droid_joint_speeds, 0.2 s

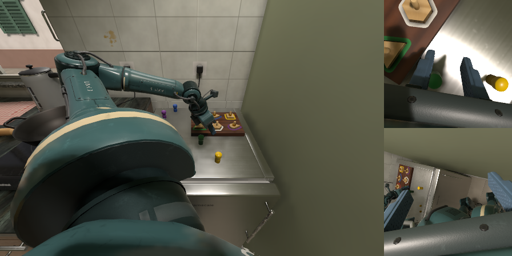R joints 31 132 44 97 -27 99 -126, 187 -237 580, 60 31 -74, -2 -92 -40, 110. L joints 45 105 -60 120 -95 47 15, 384 455 84, 45 -4 -89, -11 -99 -1, 38. Torso joints 378. Base. Head 60 38. Camera 72 75 469, 39 68 -62, 87 -50 0

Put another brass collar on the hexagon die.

[0.00, 0.00, 0.00, -0.01, 0.00, 0.00, 0.00, 0.00, 0.34, 0.85, -0.82, 0.36, 1.25, -0.64, -2.27, 0.65, -0.001, 0.000, 0.000, 0.00, 0.00, 0.00]
